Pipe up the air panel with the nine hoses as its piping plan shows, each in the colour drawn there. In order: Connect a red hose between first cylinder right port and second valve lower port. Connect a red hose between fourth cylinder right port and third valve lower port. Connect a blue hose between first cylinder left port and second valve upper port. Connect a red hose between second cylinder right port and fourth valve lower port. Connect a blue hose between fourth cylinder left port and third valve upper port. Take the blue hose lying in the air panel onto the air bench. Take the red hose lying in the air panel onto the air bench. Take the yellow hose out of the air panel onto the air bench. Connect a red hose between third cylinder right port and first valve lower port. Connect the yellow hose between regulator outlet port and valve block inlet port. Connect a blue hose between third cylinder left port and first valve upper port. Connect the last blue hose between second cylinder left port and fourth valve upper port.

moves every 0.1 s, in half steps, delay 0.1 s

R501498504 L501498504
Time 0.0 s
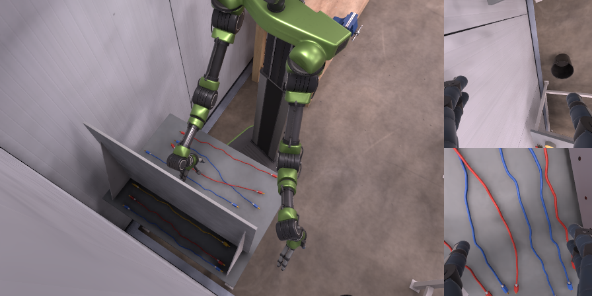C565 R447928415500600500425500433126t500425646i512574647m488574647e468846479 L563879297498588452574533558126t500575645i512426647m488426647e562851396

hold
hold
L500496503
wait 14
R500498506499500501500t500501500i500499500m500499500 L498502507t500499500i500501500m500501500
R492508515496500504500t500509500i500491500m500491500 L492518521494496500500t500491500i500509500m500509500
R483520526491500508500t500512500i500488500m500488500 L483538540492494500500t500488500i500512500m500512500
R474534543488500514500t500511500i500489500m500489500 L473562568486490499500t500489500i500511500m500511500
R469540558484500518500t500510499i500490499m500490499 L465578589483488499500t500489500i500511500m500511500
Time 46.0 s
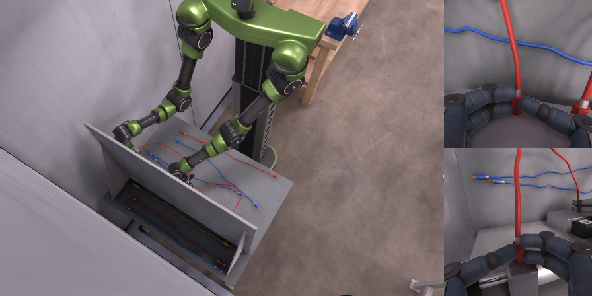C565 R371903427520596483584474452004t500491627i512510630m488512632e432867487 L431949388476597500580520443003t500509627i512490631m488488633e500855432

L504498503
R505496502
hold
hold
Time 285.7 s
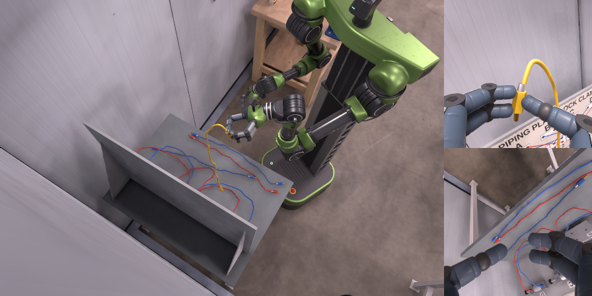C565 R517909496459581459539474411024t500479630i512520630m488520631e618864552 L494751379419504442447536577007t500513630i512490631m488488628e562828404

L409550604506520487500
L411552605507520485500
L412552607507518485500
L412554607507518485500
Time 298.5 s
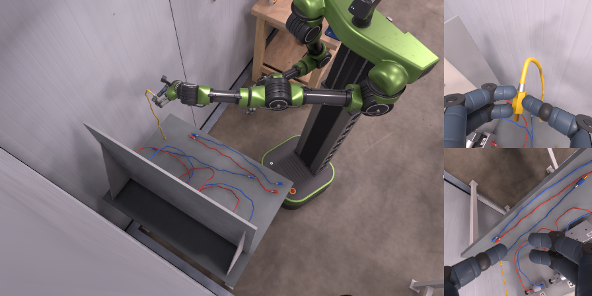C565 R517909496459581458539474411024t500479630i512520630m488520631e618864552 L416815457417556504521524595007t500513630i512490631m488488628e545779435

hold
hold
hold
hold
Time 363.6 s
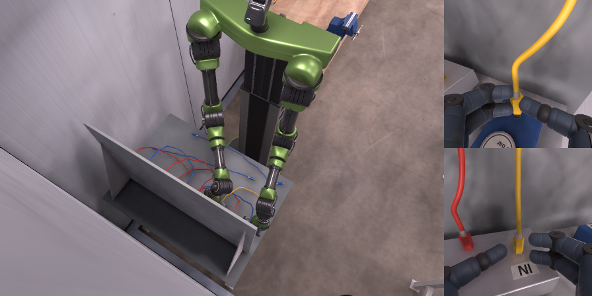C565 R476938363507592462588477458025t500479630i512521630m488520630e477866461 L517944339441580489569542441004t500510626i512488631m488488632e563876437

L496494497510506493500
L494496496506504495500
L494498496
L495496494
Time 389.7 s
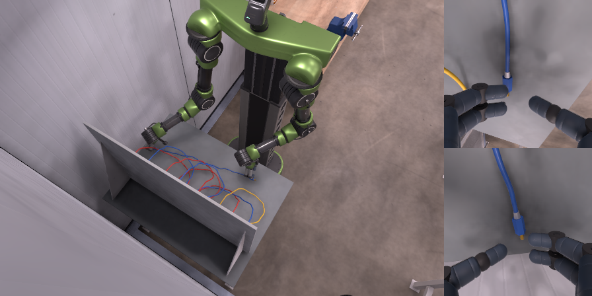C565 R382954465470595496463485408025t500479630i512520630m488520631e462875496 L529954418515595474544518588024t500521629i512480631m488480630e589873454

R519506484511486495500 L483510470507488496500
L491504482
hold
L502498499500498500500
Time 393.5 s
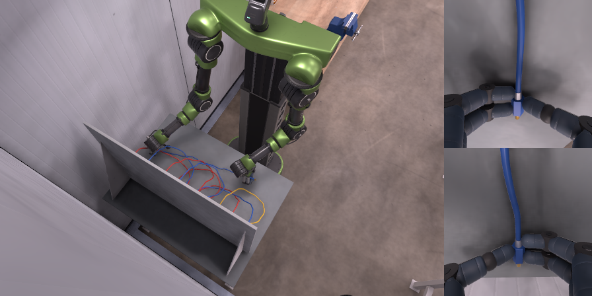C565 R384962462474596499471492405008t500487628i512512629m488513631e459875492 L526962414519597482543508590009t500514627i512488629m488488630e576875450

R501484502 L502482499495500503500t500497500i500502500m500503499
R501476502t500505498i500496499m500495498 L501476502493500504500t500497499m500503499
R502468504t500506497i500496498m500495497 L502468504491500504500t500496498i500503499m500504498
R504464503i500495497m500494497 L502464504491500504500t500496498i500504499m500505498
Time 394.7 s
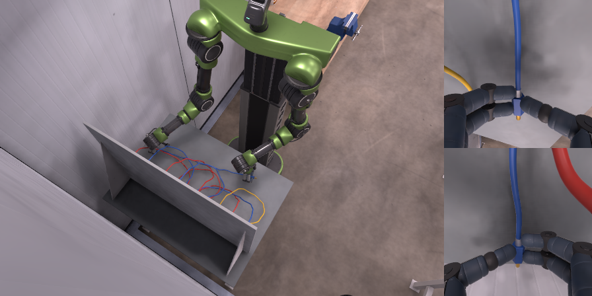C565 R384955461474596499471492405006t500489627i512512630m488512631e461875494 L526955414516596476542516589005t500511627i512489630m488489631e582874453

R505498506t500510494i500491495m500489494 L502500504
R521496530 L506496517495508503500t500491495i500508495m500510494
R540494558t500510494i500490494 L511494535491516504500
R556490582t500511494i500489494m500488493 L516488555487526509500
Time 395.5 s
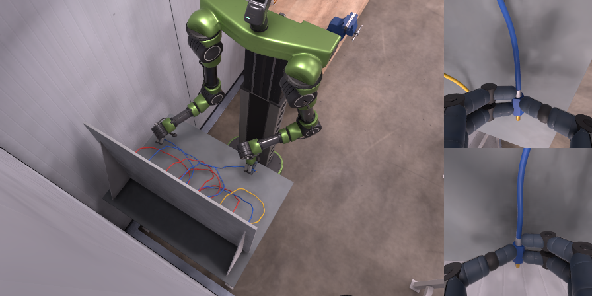C565 R396954478474596499471491405005t500490627i512512631m488512632e475876504 L529952424503593464557528577004t500510627i512490630m488489631e595871453

R535466516489484501500 L494462529486544518500i500511494m500513492
R525442479482474500500 L486456518486544518500t500488493
R523418455478468500500 L481452507489544519500t500488492i500512493m500514491
R525398443475464499500 L475448494491544518500t500487492
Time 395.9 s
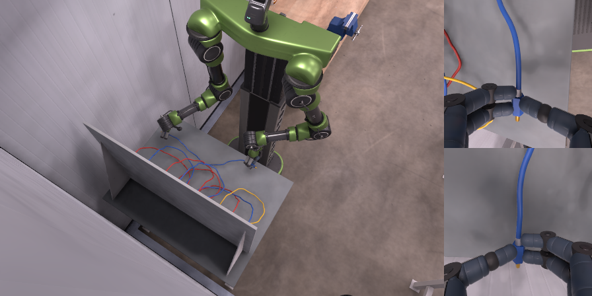C565 R402947480474596491480485403004t500490627i512512631m488511632e485875510 L527945428484590458570540559004t500510627i512490630m488489631e606867447

R528386435474462497500 L470444484493546517500
R529380432476460496500t500515490i500486491m500484490 L461440470495546516500
R530380430476460496500t500516489i500485491m500484489 L456436460494546514500
R530382425478460495500i500485490m500483489 L447434446495546513500
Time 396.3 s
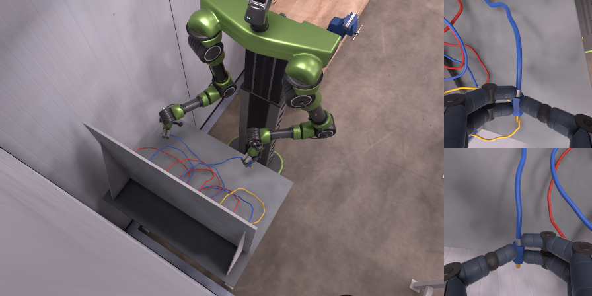C565 R406930470479594473500472404004t500490627i512511631m488511632e490874514 L522936425466586462578549538003t500510627i512490630m488488631e611864447

R533386421478460495500t500516488i500484490 L441430435497546513500
R534394416479458495500t500517488 L436430425498548510500
R536406411479456493500t500517487m500482488 L434428416499548507500t500486491i500513492m500515491
R538424405479456493500 L430430407500548504500t500487492i500512493
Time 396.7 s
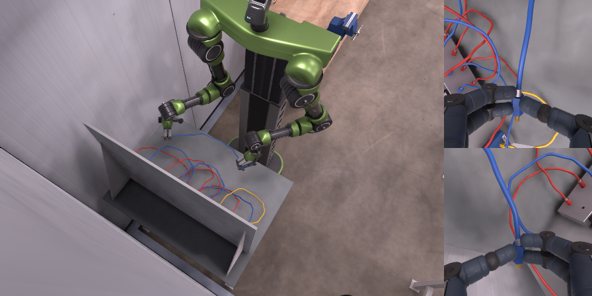C565 R411911456489590459520461410004t500491627i512511631m488512632e489874514 L512925415451583472582554517003t500510627i512490630m488488631e607866457

R539446403480454492500t500518486i500483489m500481487 L427430402501548502500
R537474399483454493500 L426434396500550500500
R535502400484452495500 L425436394500550496500t500486491i500513492
R533534399487452495500 L427440393499548494500t500487491i500512492
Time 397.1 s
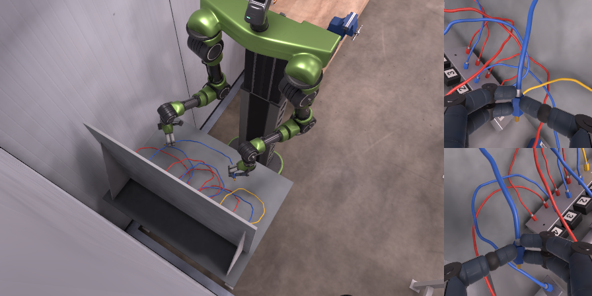C565 R418903441504586449539452422004t500491627i512511630m488512632e482875512 L500915400444582486583555495003t500510627i512490630m488488632e588872459

R529562401487452495500 L429444397499548489500t500486491i500513492
R525586405487454497500 L433450401496546488500t500484489i500515491m500517489
R519602408490456498500 L435458405496546487500t500483487i500516489m500519488
R511612414492456502500 L440466414492546484500t500482486i500517489m500520487
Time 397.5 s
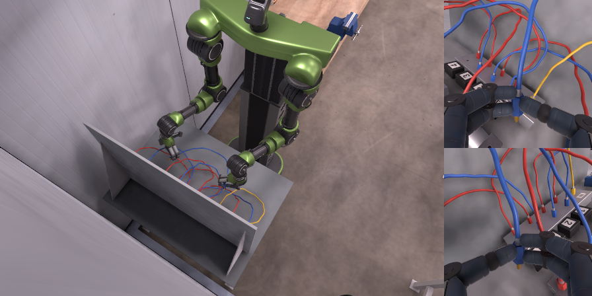C565 R422913424520582447557446438003t500491627i512510630m488512632e477876508 L488906384447585501582551473003t500510627i512490631m488488632e567876445

R503612416493458504500 L446474422491544482500
R494604420495460507500 L455482435489540483500
R486588427495464507500 L464490449489534483500
R483564439495470509500 L475496463488528486500t500484489i500515490m500517489
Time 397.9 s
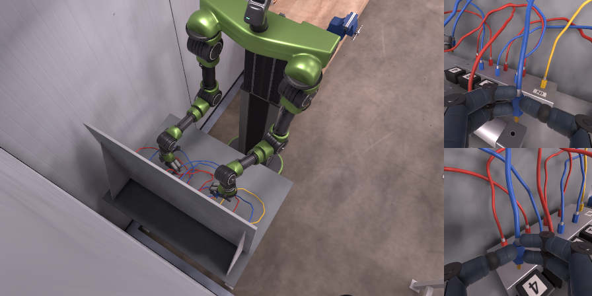C565 R423930411531581450570445455003t500491627i512510630m488512632e471876501 L480903372456590508577542451003t500510627i512490631m488489632e552874431

R484540454497478508500 L484500477490520489500t500487492i500512492m500515491
R489520472498486505500 L494500487495512494500
hold
hold
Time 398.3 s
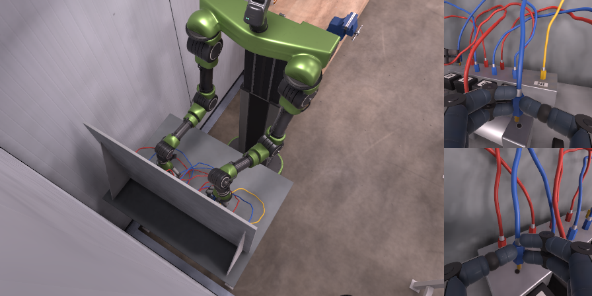C565 R420937403534581452577447465003t500491627i512510630m488512632e466876494 L477903367463592509573535441003t500510627i512490631m488489632e547873427

R502500499501500502500
hold
hold
hold
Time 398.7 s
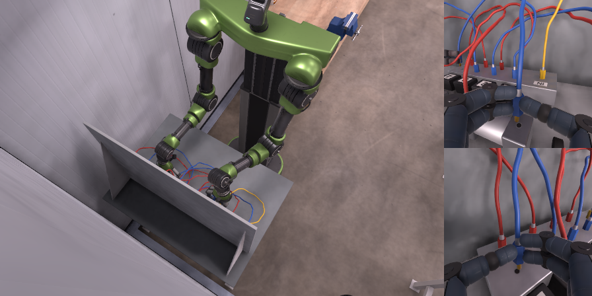C565 R420937403534581452578447466003t500491627i512510630m488512632e466876493 L477903367463593509573535441003t500510627i512490631m488489632e546873427

R499500498507500496500 L496502493502494499500
R497500495512498492500 L492504488504488498500
R494500492517498489500 L490506485
R493500490519496488500 L490504485504494498500
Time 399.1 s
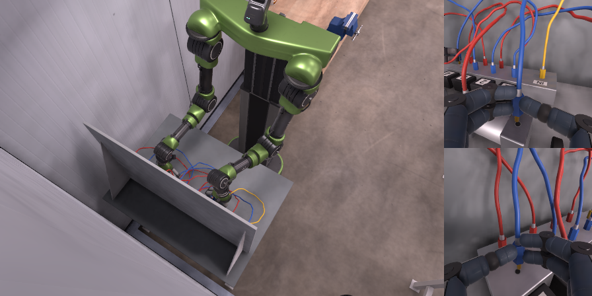C565 R420937403536582455577447464003t500491627i512510630m488512632e465875492 L476903366463593509575535444003t500510627i512490631m488489632e546872426

R492498488 L494500487
R495498489 L495496489
R495498489 L497494490
R495496489 L496494488t500486490i500513491m500516490
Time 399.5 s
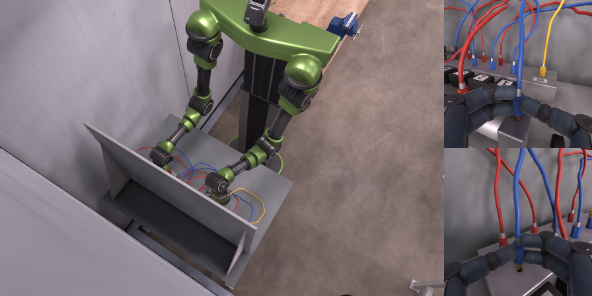C565 R419938401540583461575446462003t500491627i512510630m488512632e460874486 L475904364464593509576535446003t500510627i512490631m488489632e543871424

R494496487 Lt500484489i500515491m500517489
R492498488 Lt500482487i500516489m500519487
Lt500481486i500517489m500520487
hold
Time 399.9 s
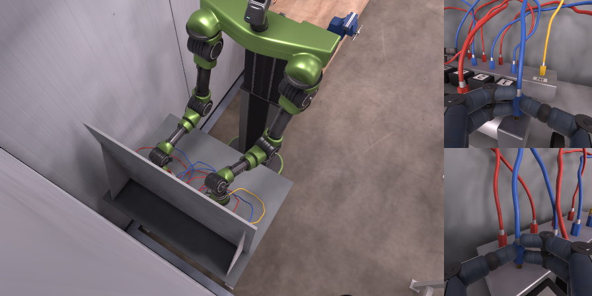C565 R418937400540583462575446462003t500491627i512510630m488512632e459874484 L475904363464593510576535446003t500510627i512490631m488489632e543871423

hold
hold
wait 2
R493496490 L496494493
R490496485 L494494487
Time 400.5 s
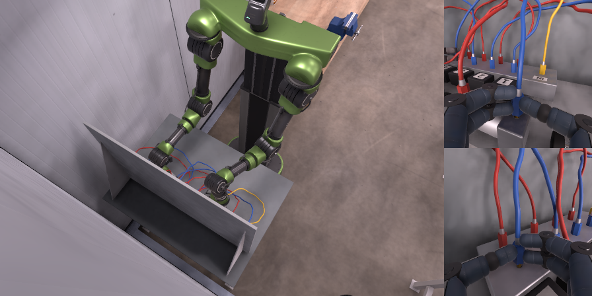C565 R418937400540583462575446462003t500491627i512510630m488512632e459873484 L475904363464593510576535446003t500510627i512490631m488488632e542871423

R486494480 L491492482
R485494478 L489490477
R481492476 L484490472
R479492470 L482490469
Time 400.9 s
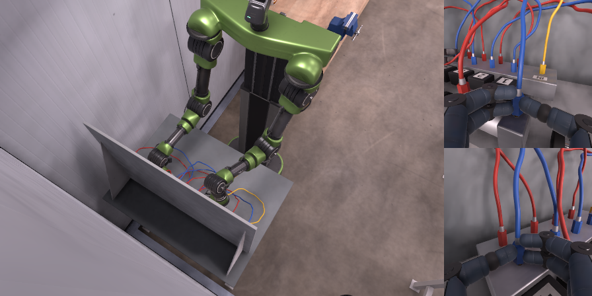C565 R417937399541583462575446462003t500491627i512510630m488512632e458873482 L474903362464593510576535446003t500510627i512490631m488489633e541870422

R478492469 L481490467
R478492469 L485492470
hold
R482494478 L487494473
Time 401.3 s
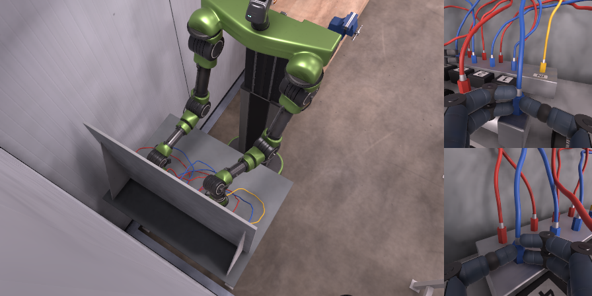C565 R416937398541583463575446461004t500491627i512510630m488512632e456872480 L474903361465593511576535446003t500510627i512490631m488489633e540869420

R488496486 L492496484
R497498495 L496498493
R500498500 L500500500
R504500503 L501500502
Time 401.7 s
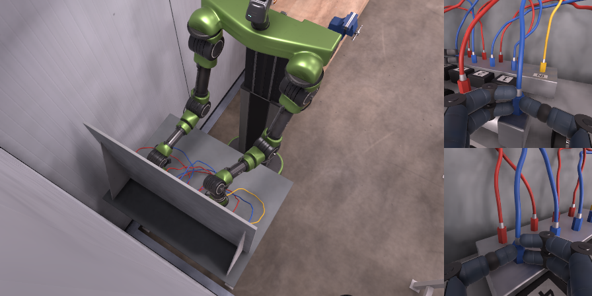C565 R416937398541583462575446461004t500491627i512510630m488512632e456872480 L474903361464593510576535446003t500510627i512490631m488489633e540870420

L501500502
hold
hold
hold
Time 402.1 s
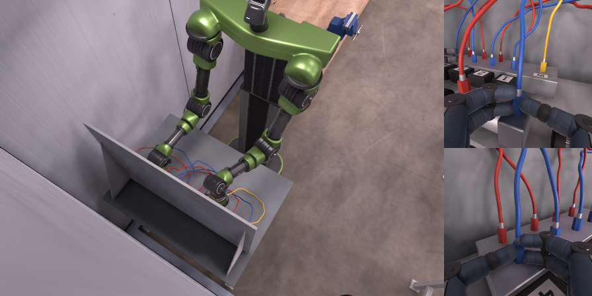C565 R416937398540583462575446461004t500491627i512510630m488512632e457873482 L474903361464593510576535446003t500510627i512490631m488489633e541870421

R502500499t500516488i500486491m500483488 L499500498t500483487i500515490m500518487
R501500497t500506495i500495495m500492493 L498500496t500493495i500506495m500508493
R499498498t500493501i500506499m500504497 L499498498t500506501i500494499m500496497
R500496500t500488503i500510501m500508499 Lt500511502i500490500m500491498
R499492503t500487504i500510501m500509499 L503492501t500513503i500489500m500491498
R498488510i500506501m500507501 L507486501i500489501m500493500
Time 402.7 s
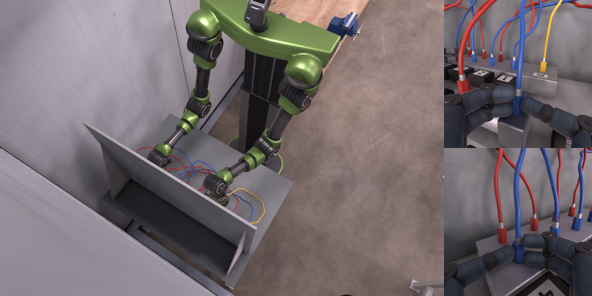C565 R416937398540583462575446461016t500483628i512516630m488516630e457873482 L474903361464593509576535446015t500517628i512485629m488484630e541870421

R495478518t500497501m500503501 L514474506t500503501i500495501m500497500
R493468526500502500500t500501500 L521464507501498502500i500500501
R497464535500508500500m500499500 L523464511504494507500t500499500m500501500
R505464542498516501500t500501500 L522468514505490515500i500502500
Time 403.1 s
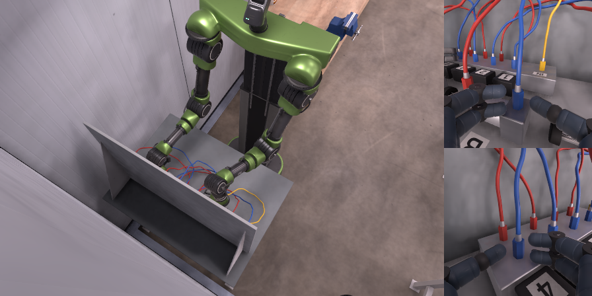C565 R415934399540583462575446461026t500478630i512520630m488521631e458873484 L475900361464593509576535446026t500522629i512478631m488479630e542870422

R510456553498526501500 L523474520509484527500
R512442565496534500500 L528476526512478534500
R510426575496538500500 L536478533512472539500
R509414582496538500500 L543480537511470539500
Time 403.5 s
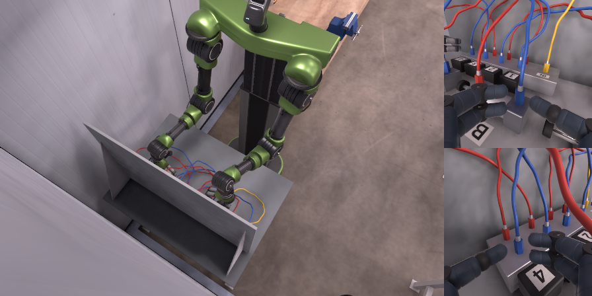C565 R416928407535583456570446453025t500479630i512520630m488520631e463875491 L478895364452587510575546453024t500522629i512480631m488480630e547872424

R514410587495538503500 L553486543507466537500
R516410590495538503500 L561492546504464536500
R524414593494536501500 L573502553501462533500
R530422597494536501500 L586510556499458530500
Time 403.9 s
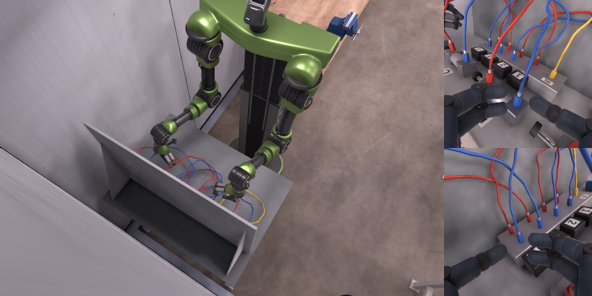C565 R417914420523582448559445440024t500479630i512520630m488519630e471876501 L485893370434575503571563469024t500522629i512480631m488480630e559876435

R542438600496534500500 L597522561497454521500
R552452601496534500500 L605532564496452515500
R565470600496532500500 L613542567497452508500
R573484598496530502500 L619548566498450501500
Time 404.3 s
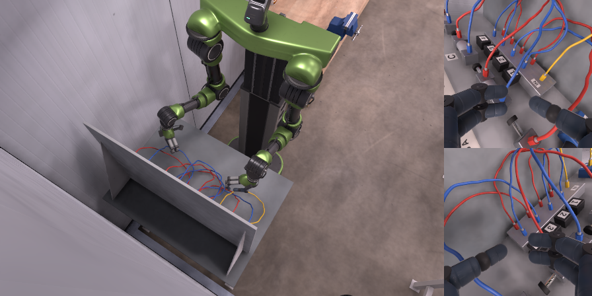C565 R423903435512580442546444432024t500479630i512520630m488520631e483875513 L499895379426566485567573485024t500522629i512480631m488480630e574875457

R580500594498528501500 L622554567499452494500
R585514592498526501500 L623560564501452488500
R589526585497522499500 L621564561504454485500
R588534579497520499500 L618568558506456481500
